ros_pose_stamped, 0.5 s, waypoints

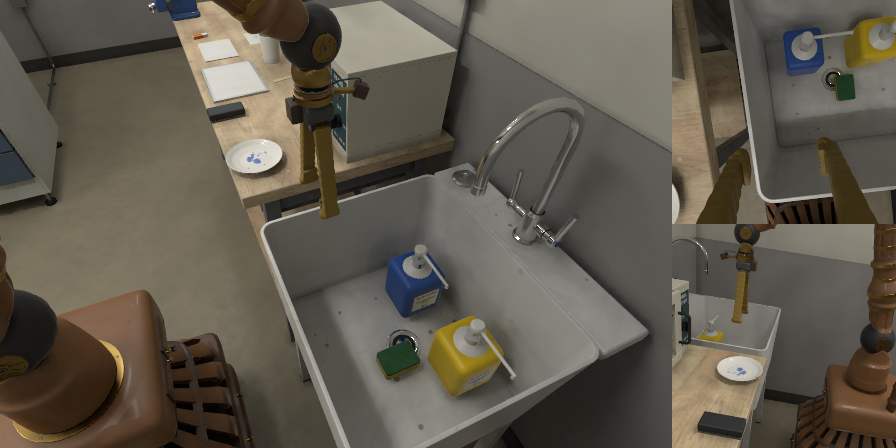R 615 77 974, 0 2 -100, 1 -100 -2, 95. Camera 411 -513 1531, 26 64 -72, 92 -39 -1
pose: {position: {x: 0.6154, y: 0.0773, z: 0.9743}, orientation: {x: -1.000, y: -0.004, z: -0.001, w: 0.008}}
gripper: {position: 0.0951}

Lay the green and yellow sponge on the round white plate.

pose: {position: {x: 0.6601, y: -0.0638, z: 0.8366}, orientation: {x: -1.000, y: -0.009, z: 0.000, w: 0.002}}
